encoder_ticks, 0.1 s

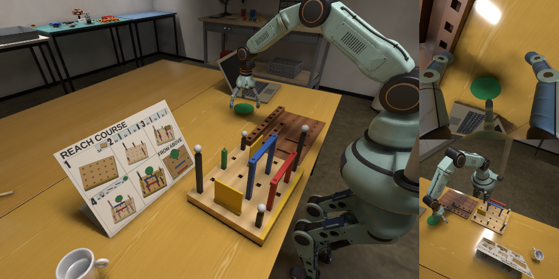R joints 12 44 77 2 51 -15, 561 -126 839, -2 0 -100, 100 3 -2, 137, tips 0 -77 146, 67 38 147, -66 38 147. Torso joints 248. Base. Camera 90 865 1373, 47 -67 -58, -82 -57 -1
2185,2553,2923,2073,2628,1879,137,0,-77,146,67,38,147,-66,38,147,248,0,0,2048

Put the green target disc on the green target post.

2224,2616,2833,2078,2646,1833,138,0,-76,147,66,38,147,-66,38,147,248,0,0,2048
